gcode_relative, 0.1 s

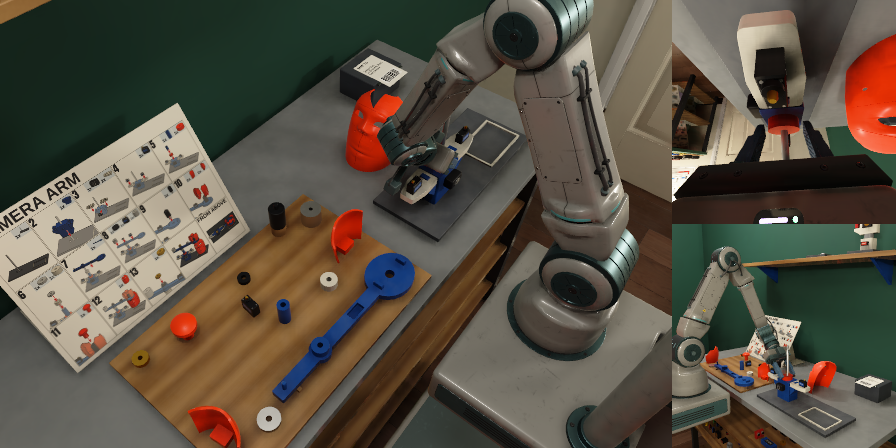R 413 -176 120, 0 -71 -71, 100 0 -1, 53. Base. Camera 50 613 946, 39 -49 -78, -78 -63 0

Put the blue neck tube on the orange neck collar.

G91 G1 X0.9 Y16.8 Z11.7
